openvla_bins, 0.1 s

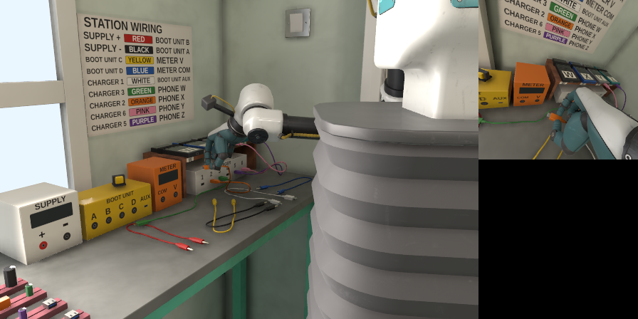R -74 24 1003, -30 93 20, -37 -31 87, 2, tips 18 34 106, 19 57 108, 7 45 63, -10 43 56, -22 42 51. Base. Camera 361, 0 -97 -23

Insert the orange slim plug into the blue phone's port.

134 121 139 128 150 135 0 128 128 128 128 128 128 128 128 128 128 128 128 128 128 128 128 128 128
